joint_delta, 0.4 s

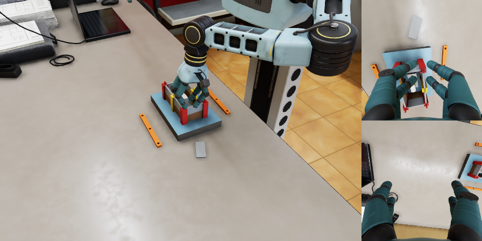R joints 101 82 -79 116 -79 109 126, 383 -360 313, 0 0 -100, 0 100 0, 112, tips 19 -66 131, 19 66 131, -19 66 131, -19 -66 131. L joints 80 43 -91 113 -105 80 55, 446 113 130, 13 -6 -99, 95 -27 14, 18, tips 19 17 131, 19 -17 131, -19 -18 131, -19 17 131. Torso joints 675. Camera 870 690 680, -42 -62 -66, -82 58 -2

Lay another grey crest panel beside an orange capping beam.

R500501500501501500501500t500500500r500500500 L497353505373555562568501t500500500i500499500m500500500
